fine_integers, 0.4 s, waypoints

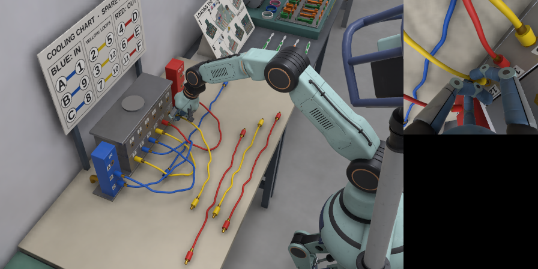R 662 -108 906, 36 2 -93, 93 7 36, 16, tips 0 28 102, 10 1 131, -10 0 132. Base. Camera 89 896 2014, 30 -63 -72, -91 -42 -1
66186,-10830,90639,19506,21000,3866,1634,0,2840,10151,994,79,13110,-1015,6,13173,0,0,0

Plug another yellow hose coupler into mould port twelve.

66864,-10767,90759,19486,20994,3877,156,0,2847,10141,-376,-36,12275,372,-67,12364,0,4,0
